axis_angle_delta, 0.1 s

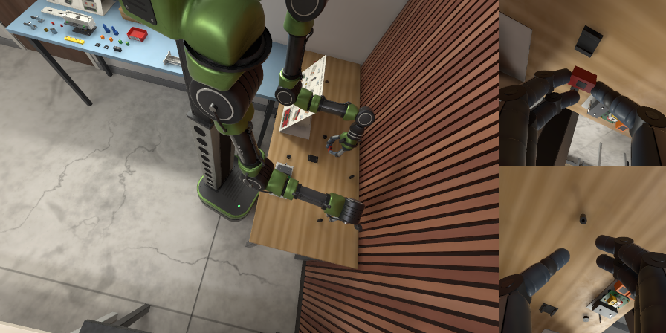R 584 -104 177, 0 0 -100, -59 -81 0, 27, tips 0 -23 145, 12 22 147, -12 22 147. L 444 204 172, -30 1 -95, 60 -78 -19, 14, tips 0 17 145, 12 -20 147, -12 -10 144. Base. Camera 254 -494 1069, -11 39 -91, 86 50 11

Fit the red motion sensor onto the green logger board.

right position: 0.0 0.0 0.0; gripper: 2.8; thumb: 0.0 0.0 0.0; index: 0.0 0.1 0.0; middle: 0.0 0.0 0.0
left position: -3.1 -8.1 0.6; rotation: -0.49 -0.47 -0.74 2.0; gripper: 0.0; thumb: 0.0 -0.7 -0.2; index: 0.0 1.2 -0.4; middle: 0.0 0.1 0.0
base: 0.0 0.0 0.0
